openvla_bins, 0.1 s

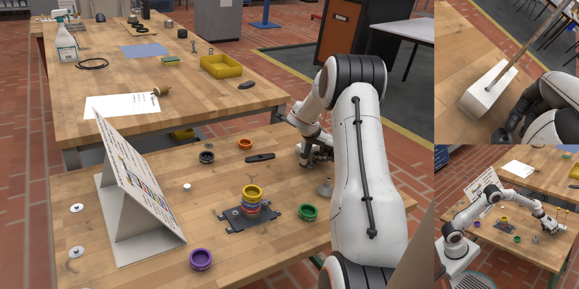R 358 79 1214, -3 84 55, 82 -29 49, 5, tips 25 47 155, 25 86 156, 8 62 105, -14 57 94, -30 55 84. Base. Camera 725, 3 -84 -55

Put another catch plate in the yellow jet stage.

128 129 129 128 128 128 10 128 128 128 128 128 128 128 128 128 128 128 128 128 128 128 128 128 128
